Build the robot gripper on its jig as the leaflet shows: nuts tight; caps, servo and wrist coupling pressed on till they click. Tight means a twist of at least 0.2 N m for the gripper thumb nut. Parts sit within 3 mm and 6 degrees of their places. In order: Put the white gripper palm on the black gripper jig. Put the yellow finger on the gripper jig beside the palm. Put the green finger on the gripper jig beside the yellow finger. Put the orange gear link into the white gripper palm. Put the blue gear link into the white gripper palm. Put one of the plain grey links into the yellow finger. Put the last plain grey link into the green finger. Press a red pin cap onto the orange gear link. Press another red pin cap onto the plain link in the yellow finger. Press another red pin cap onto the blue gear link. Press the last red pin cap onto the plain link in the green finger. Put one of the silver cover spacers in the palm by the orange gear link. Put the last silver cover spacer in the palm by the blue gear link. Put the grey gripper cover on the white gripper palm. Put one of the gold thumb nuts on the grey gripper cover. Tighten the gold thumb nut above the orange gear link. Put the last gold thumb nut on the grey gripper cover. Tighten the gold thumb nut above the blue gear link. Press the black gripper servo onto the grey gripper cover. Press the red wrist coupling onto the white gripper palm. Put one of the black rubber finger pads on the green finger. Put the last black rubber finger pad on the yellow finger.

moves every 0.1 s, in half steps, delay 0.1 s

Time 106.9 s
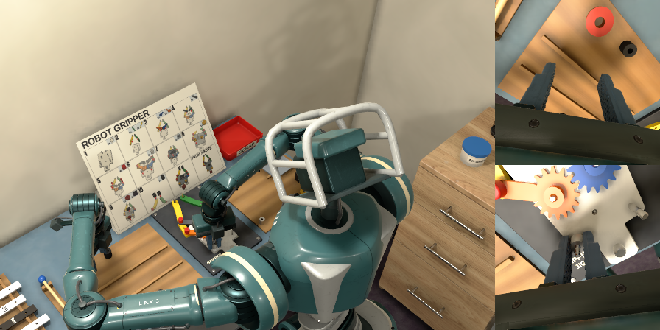C545 R489837511500600501594500533015e545769558 L415818483500600500530500595052e429764409

R500500500
hold
R499498501
R500482500
R501462501
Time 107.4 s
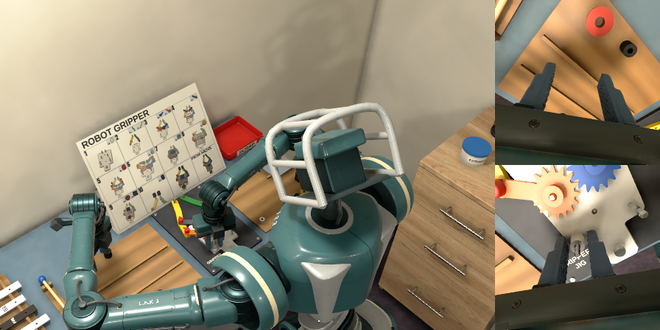C545 R489837510500600501594500533024e545769558 L415818483500600500530500595052e429764409

R507436507
R517420515500500500504
R543438531
R571468549
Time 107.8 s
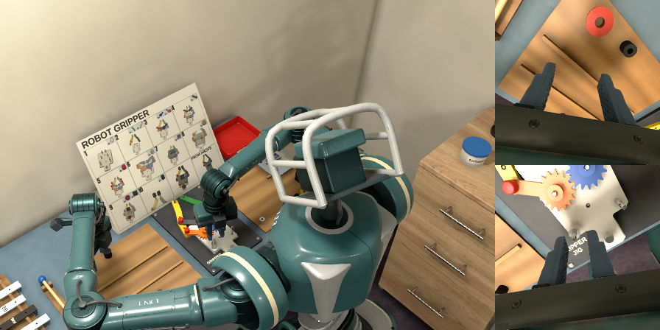C545 R491825512500600501594500533028e548763560 L415818483500600500530500595052e429764409

R584494558
R589504559
R589508559
R587512561499500499500
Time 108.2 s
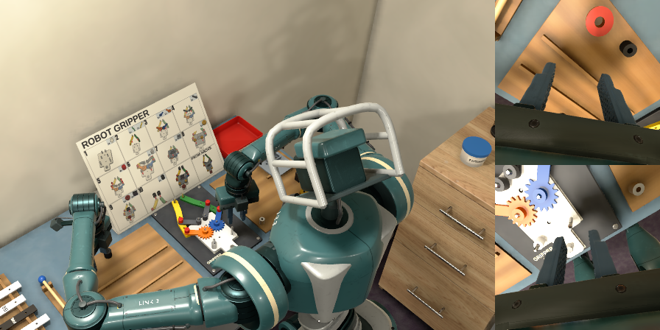C545 R507822523499600501594500533028e565761570 L415818483500600500530500595052e429764409

R575532553
R558552541
R535556522
R514544509
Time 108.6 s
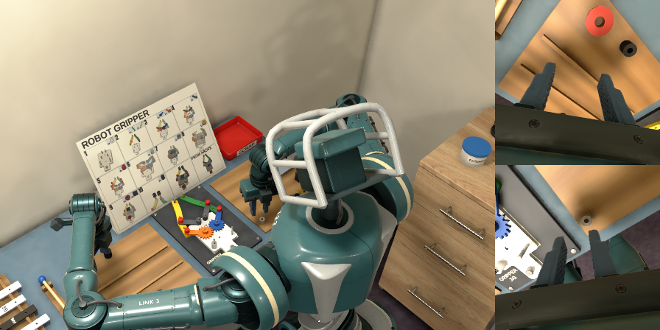C545 R522828534500600500594500533028e586764574 L415818483500600500530500595052e429764409

R501524501
R500508500
hold
hold
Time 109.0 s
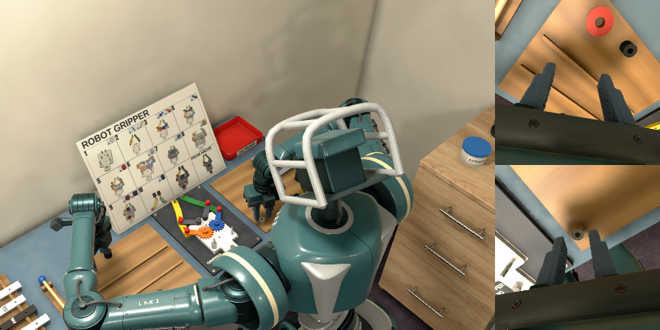C545 R524834535500600500594500533028e588767574 L415818483500600500530500595052e429764409

R500512500
R499524501
R499532501e497508500
R499528501
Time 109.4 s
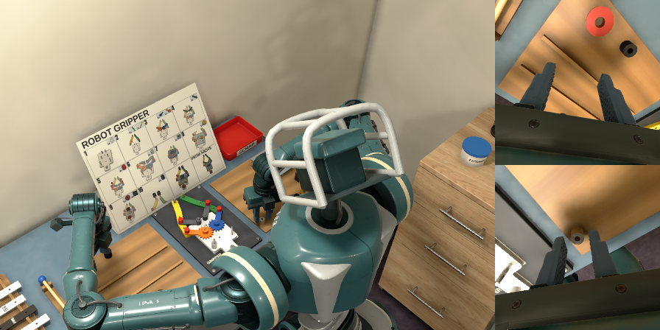C545 R524837535500600500594500533028e587768573 L415818483500600500530500595052e429764409

R500516500
hold
hold
R500500500500500500480
hold
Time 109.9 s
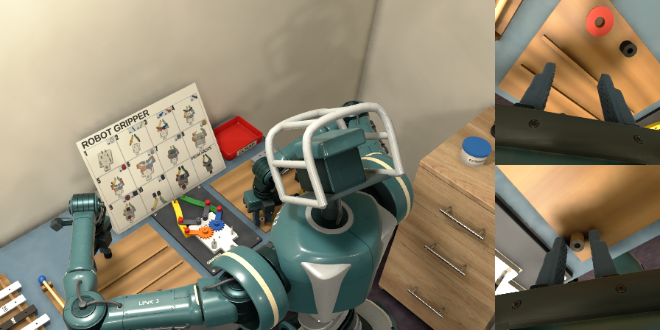C545 R524840535500600500594500533028e587769573 L415818483500600500530500595052e429764409

hold
hold
hold
hold
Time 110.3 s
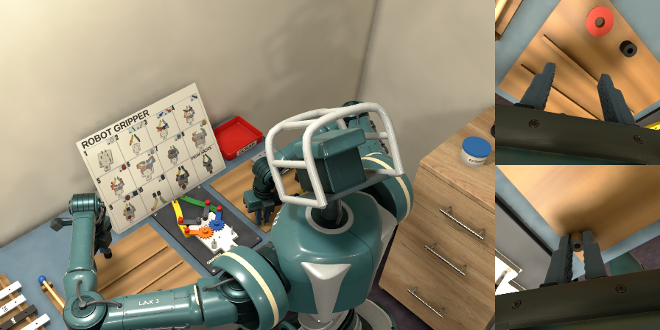C545 R524840535500600500594500533014e587769573 L415818483500600500530500595052e429764409

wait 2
R500482500
R499462499
R492438494
R482426487
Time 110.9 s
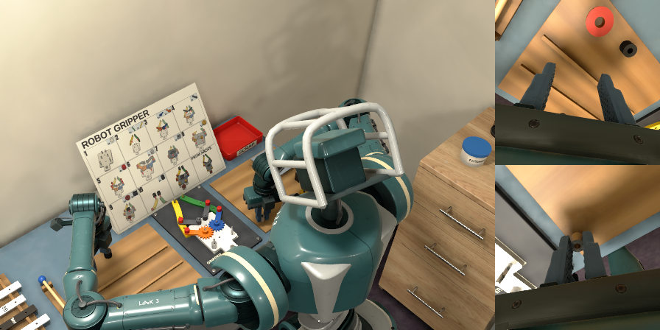C545 R524835535500600500594500533014e587767574 L415818483500600500530500595052e429764409

R454436472
R431462458
R417488452
R418502454
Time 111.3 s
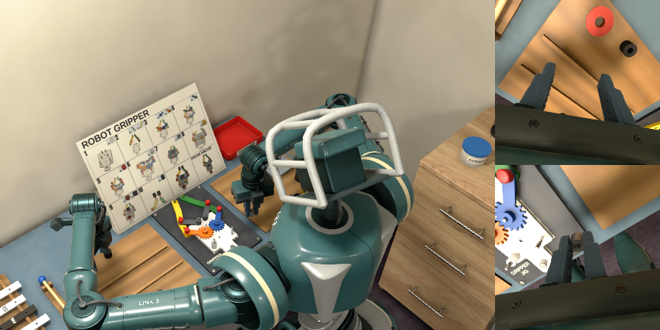C545 R513824529501600500594499533014e577762573 L415818483500600500530500595052e429764409

R437512465
R460518477
R482514490
hold
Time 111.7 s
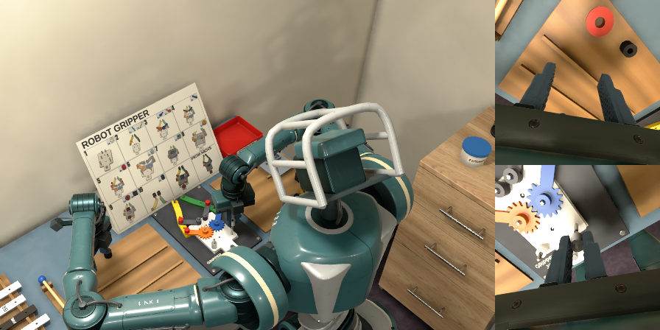C545 R502826522501600500594499533014e561764568 L415818483500600500530500595052e429764409

hold
hold
R501506501
R501512501
R501516501
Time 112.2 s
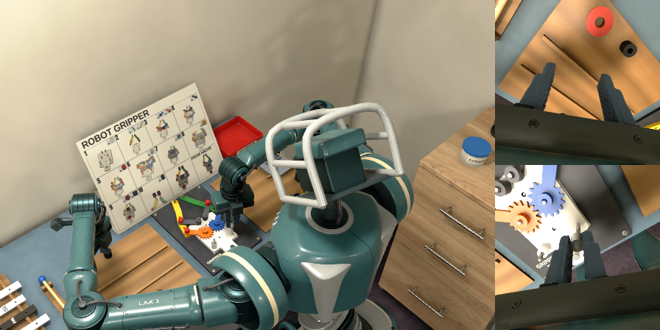C545 R501827522500600500594500533014e561764567 L415818483500600500530500595052e429764409

R500516500
hold
hold
R500500500
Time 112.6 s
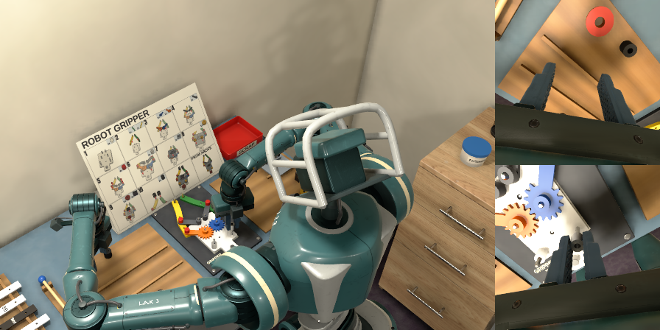C545 R502830522500600500594500533014e561766567 L415818483500600500530500595052e429764409

hold
R500502500
R500516500e500500500
R499530501
R499536501
R499534501
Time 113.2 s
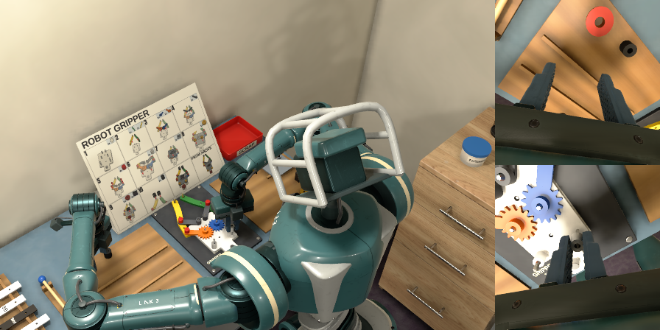C545 R501833522500600500594500533014e560767567 L415818483500600500530500595052e429763409

R500520500
hold
R500502500
hold
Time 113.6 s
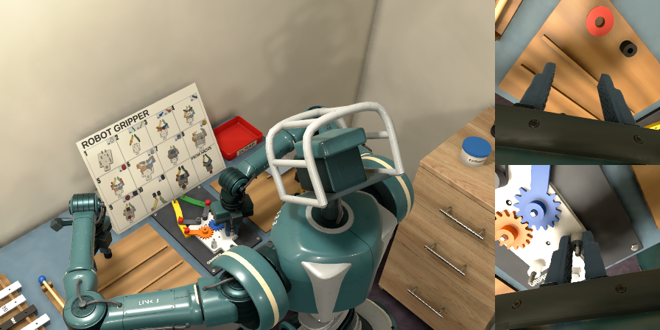C545 R501837522500600500594500533014e560769567 L415818483500600500530500595052e429763409

R500502500500500500515
R500502500500500500510
hold
hold
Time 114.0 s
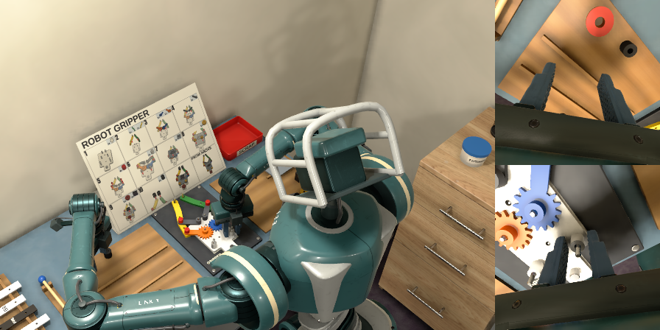C545 R501837522500600500594500533024e560769567 L415818483500600500530500595052e429763409

R500496500
R500480500
R503458503
R508432517500498500500
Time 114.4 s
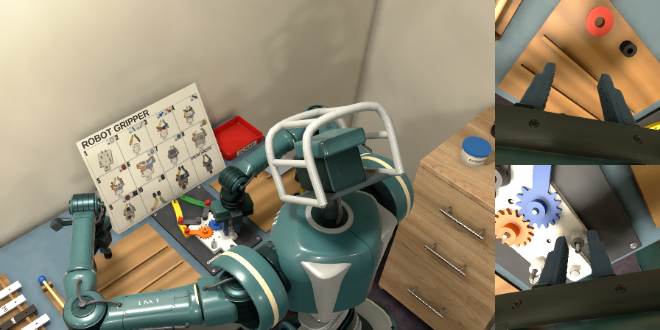C545 R501835522500600500594500533024e560768567 L415818483500600500530500595052e429763409

R513418537500496500506
R526440566500492500500
R540472589500490500510
R546494602500488500500
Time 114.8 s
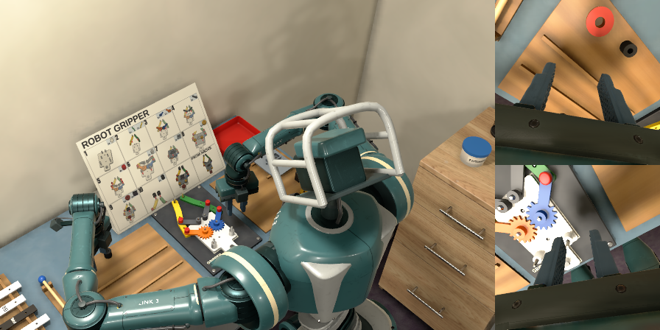C545 R505821532500600500593500537034e567761570 L415818483500600500530500595052e429763409

R548498606500486500505
R546500605501484499500
R546500605501484499505
R546502605501484499500
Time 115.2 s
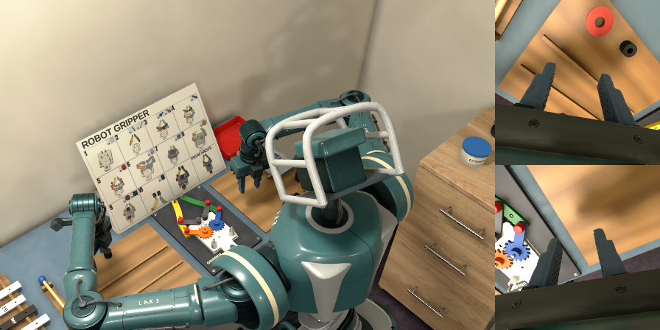C545 R515821554500600500588500547044e586760574 L415818483500600500530500595052e429763409

R548502603500484500506
R546502602500484500500
R545504603500484500505
R545506603501484499500
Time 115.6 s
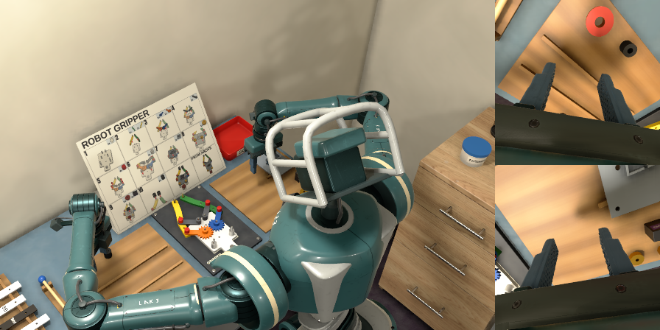C545 R525821576500600500582500557055e599760574 L415818483500600500530500595052e429763409

R543510602501486499503
R540526592501488499500e514502498
R533542576500488500500
R518550546
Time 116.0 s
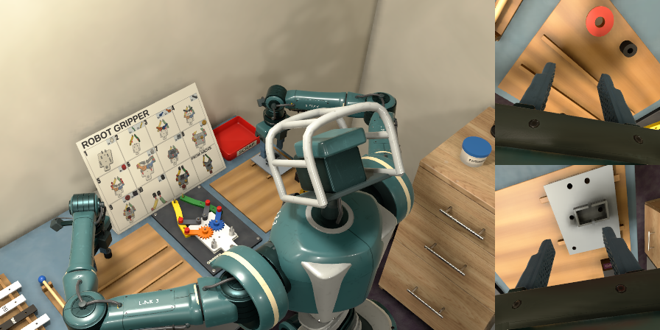C545 R533825596500600500576500564059e604761573 L415818483500600500530500595052e429763409

R506548519503496500500
R499530501503496500500
R499510499
R499500499500500500500
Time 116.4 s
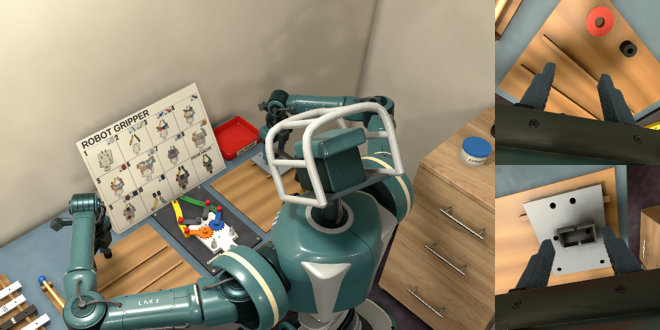C545 R535833600500600500574500567059e603764573 L415818483500600500530500595052e429763409

R501500499
R500502500
R500510500
R500518500
R500522500
R500522500
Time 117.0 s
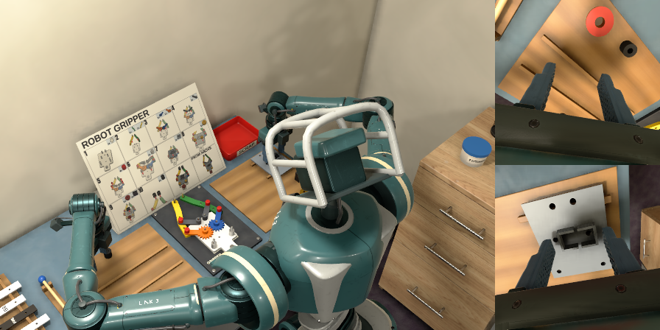C545 R535835600500600500574500567059e603765573 L415818483500600500530500595052e429763409

R500514500
hold
hold
R500500500500500500478
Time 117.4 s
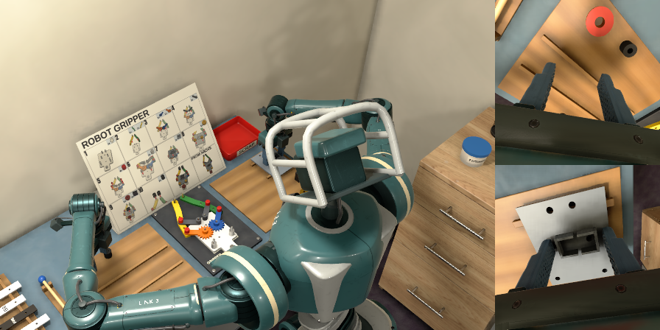C545 R535838600500600500574500567059e603766573 L415818483500600500530500595052e429763409

hold
hold
hold
hold
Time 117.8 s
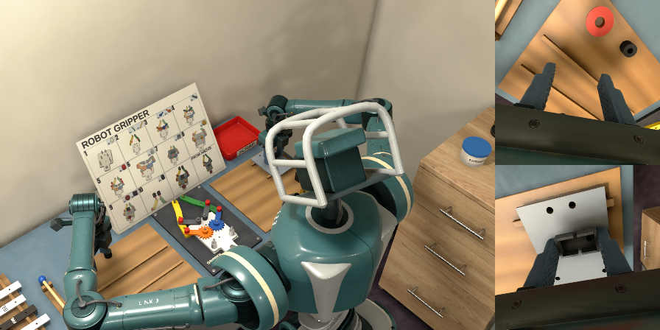C545 R535838600500600500574500567046e603766573 L415818483500600500530500595052e429763409

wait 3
R500482500
R499460499
R488434487
R477426470
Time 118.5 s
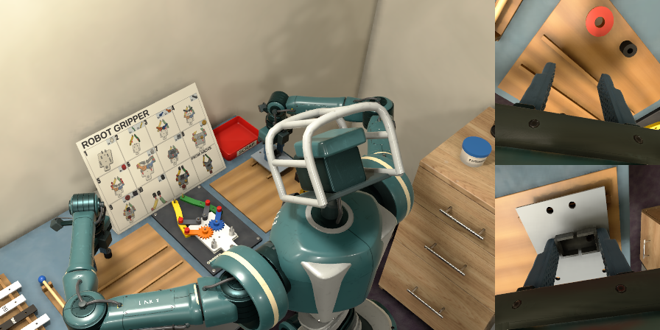C545 R535833600500600500574500567046e603764573 L415818483500600500530500595052e429763409

R461444444
R447474421
R441494410e459492506
R439498409
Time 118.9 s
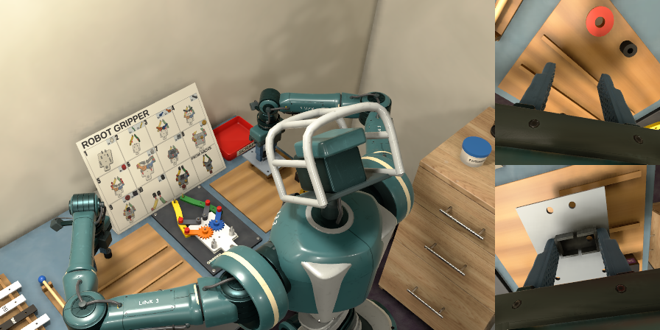C545 R526823587500600500574499567046e600761574 L415818483500600500530500595052e429763409

R441500408
R441500408
R442498409
R442496412
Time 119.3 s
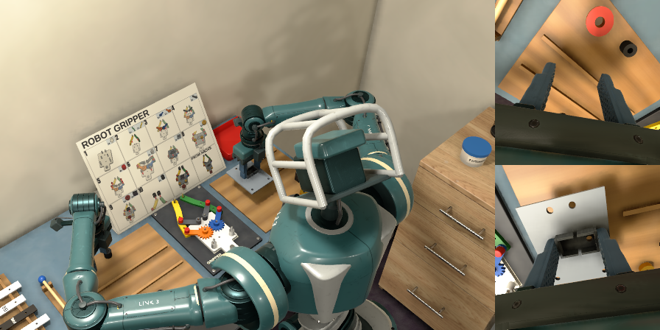C545 R513823568500600500574499567046e589760574 L415818483500600500530500595052e429764409

R442496412
R439496412
R439498412
R442498412e421494478
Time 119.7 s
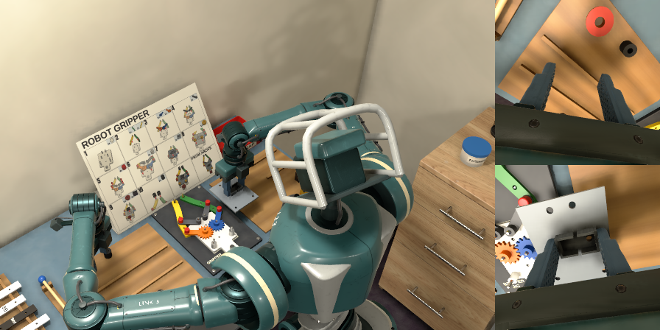C545 R501822549500600500574499567046e574761572 L415818483500600500530500595052e429764409

R446502411
R449508416
R460518436
R474522464
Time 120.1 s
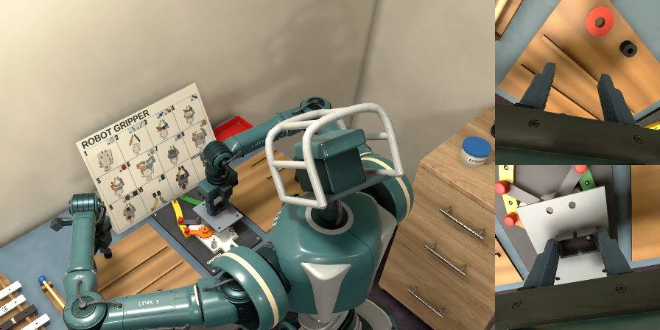C545 R490823531501600500574499567046e558761566 L415818483500600500530500595052e429764409

R489516486
hold
R500500500
hold
R500500500
R499506501
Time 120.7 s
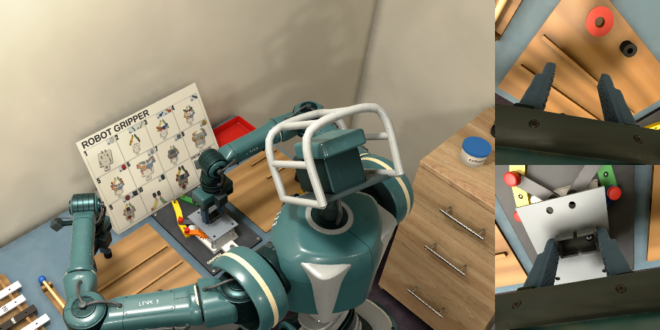C545 R488826528500600500574500567046e553763564 L415818483500600500530500595052e429764409

R497514503
R499516501
R500514500
R500508500
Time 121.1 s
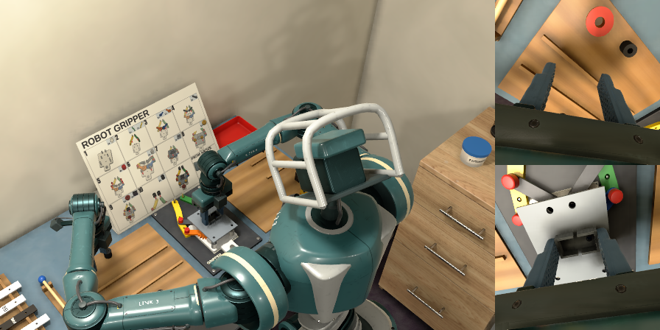C545 R487828528500600500574500567046e553764564 L415818483500600500530500595052e429764409

hold
R500500500
hold
R500502500
R500512500
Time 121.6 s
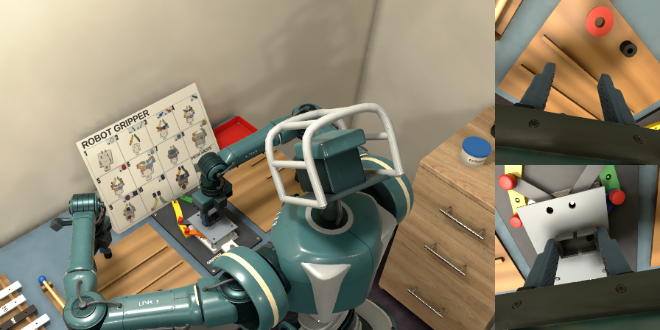C545 R487830528500600500574500567046e553765564 L415818483500600500530500595052e429764409

R501522501
R501518501
hold
hold
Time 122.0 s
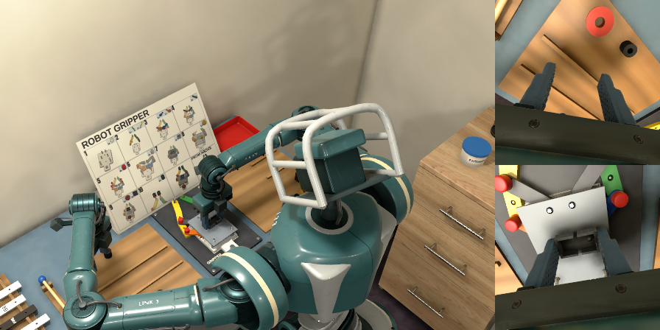C545 R488833528500600500574500567046e553766563 L415818483500600500530500595052e429764409

R500504500500500500514
R500504500500500500509
R500502500
hold
R500492500
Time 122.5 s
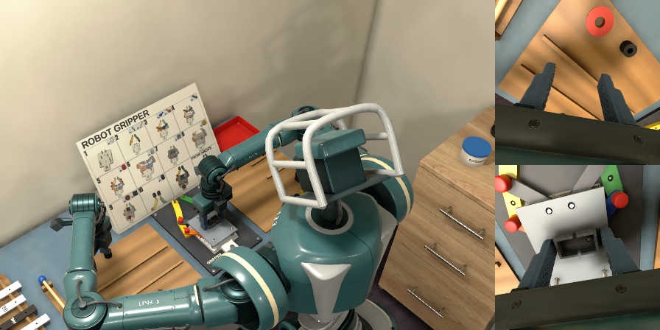C545 R487833528500600500574500567055e553766563 L415818483500600500530500595052e429764409

R501476499
R513456505
R532440517500500500503
R557448529500498500497
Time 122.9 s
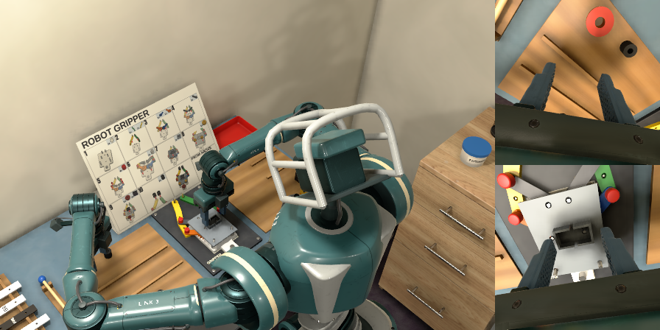C545 R489827529500600500574500567055e554764564 L415818483500600500530500595052e429764409

R578472539500496500500
R591494544500496500494
R595504548500496500500
R593508550499496499497
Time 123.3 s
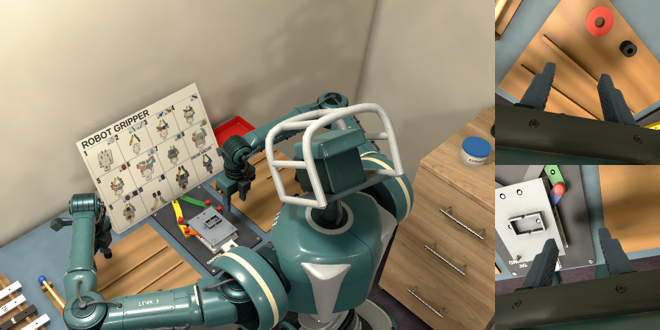C545 R506821537499600500573500569050e570760571 L415818483500600500530500595052e429764409

R592506548499494499500
R590506547501494499500
R590506547501494499500
R590508550500496497495e605496489
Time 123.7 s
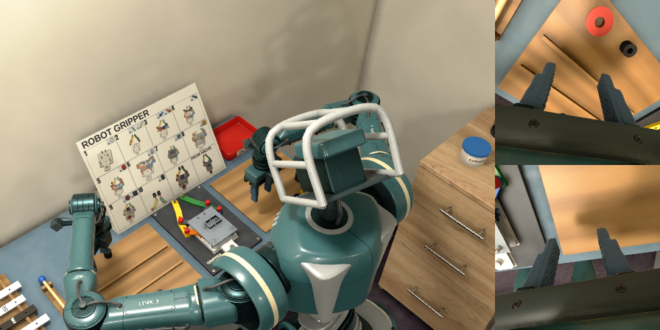C545 R525823547499600500570500572047e593761574 L415818483500600500530500595052e429764409

R592508551499496499500e605490481
R593506550500496500500e607494471
R596506550500494500500
R588520547501496499496
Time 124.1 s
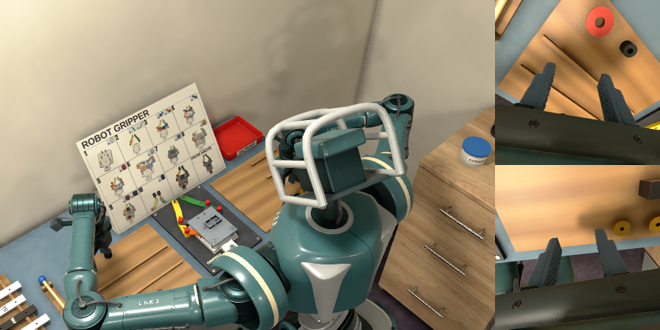C545 R544824558499600500567500574042e616760570 L415819483500600500530500595052e429764409

R571542538501496499500
R547552524
R522550509
R506534503
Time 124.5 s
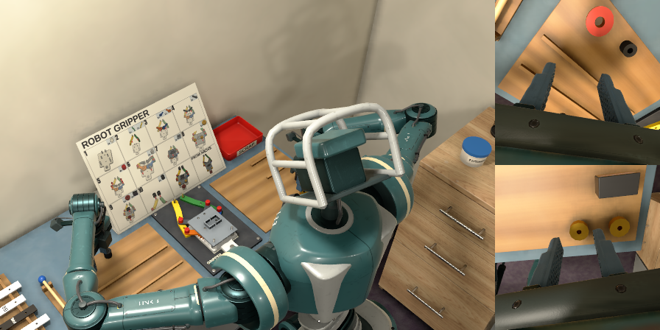C545 R558832565500600500565500576038e631761563 L415818483500600500530500595052e429764409

R500516500
hold
hold
hold
R497510500500498500500
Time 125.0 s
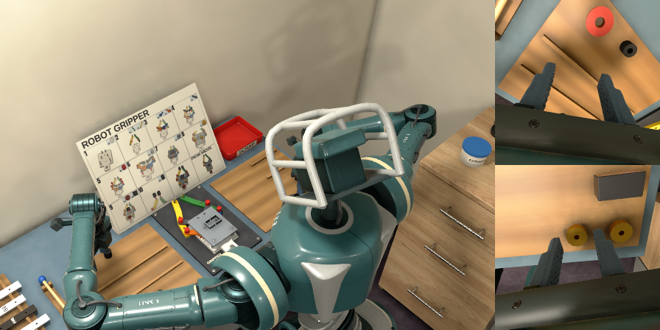C545 R558836565500600500565500576038e631763563 L415818483500600500530500595052e429764409

R496522498
R499526499
R500522500
R500514500
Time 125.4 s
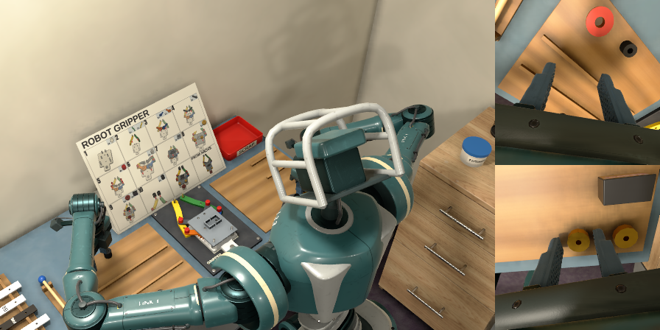C545 R557839565500600500565500576038e630763564 L415818483500600500530500595052e429764409

hold
R500500500
R500500500500500500476
hold
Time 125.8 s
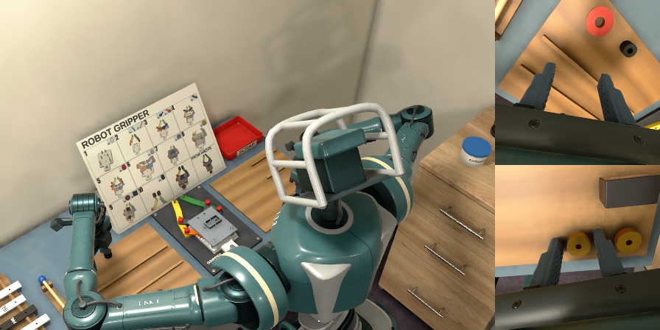C545 R557841565500600500565500576038e629764564 L415818483500600500530500595052e429764409

R500500500
hold
hold
hold
R500482500
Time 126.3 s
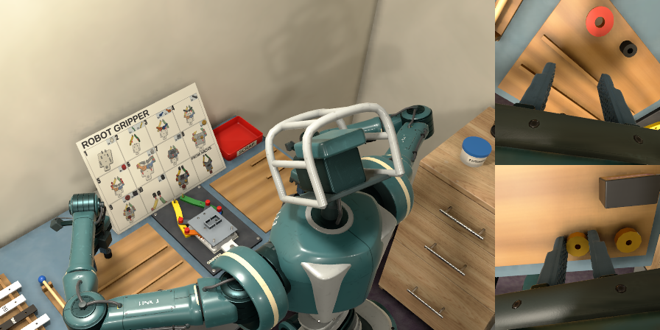C545 R557841565500600500565500576026e629764564 L415818483500600500530500595052e429764409

R500460500
R492430494500498500500
R479416484500492500500
R453434465500482500500e460480524
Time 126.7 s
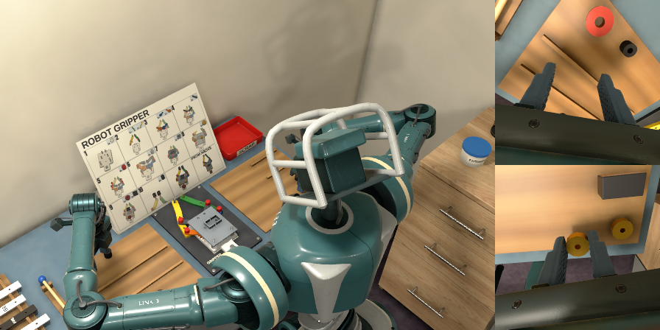C545 R556830564500600501564500577026e631762563 L415818483500600500530500595052e429764409

R430464445499472499500
R420484438499466499500
R420494438500464500500
R423498441500462500500
